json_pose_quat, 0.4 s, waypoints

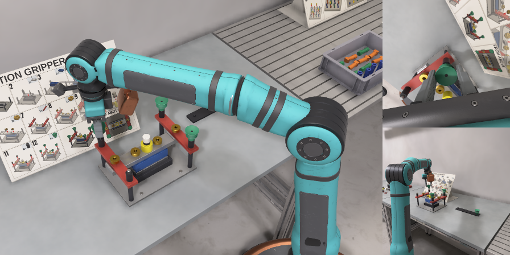R 618 371 174, 0 0 -100, 91 -41 0, 38. Base. Camera -172 697 1031, 54 -45 -72, -60 -80 4
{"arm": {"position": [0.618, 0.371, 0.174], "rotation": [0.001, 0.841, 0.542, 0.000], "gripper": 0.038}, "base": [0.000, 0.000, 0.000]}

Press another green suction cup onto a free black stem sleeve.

{"arm": {"position": [0.618, 0.371, 0.158], "rotation": [0.002, 0.841, 0.542, -0.001], "gripper": 0.023}}
